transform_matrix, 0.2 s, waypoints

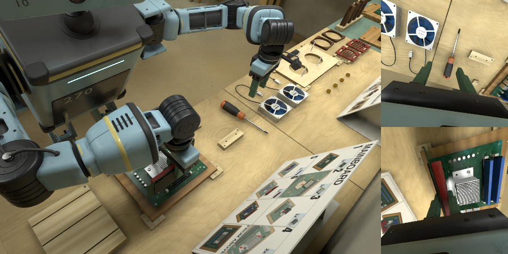R 490 22 95, 0 0 -100, -100 -1 0, 18. L 435 428 132, 0 0 -100, 14 -99 0, 59. Base. Camera 779 -249 721, -45 49 -75, 66 74 8
right matrix: 0.012 -1.000 -0.002 0.490 -1.000 -0.012 -0.003 0.022 0.003 0.002 -1.000 0.095; gripper: 0.018
left matrix: 0.990 0.138 0.000 0.435 0.138 -0.990 0.000 0.428 0.000 0.000 -1.000 0.132; gripper: 0.059
base: 0.000 0.000 0.000

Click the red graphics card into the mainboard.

right matrix: 0.011 -1.000 -0.002 0.490 -1.000 -0.011 -0.001 0.032 0.001 0.002 -1.000 0.087; gripper: 0.000
left matrix: 0.990 0.138 0.000 0.434 0.138 -0.990 0.000 0.428 0.000 0.000 -1.000 0.132
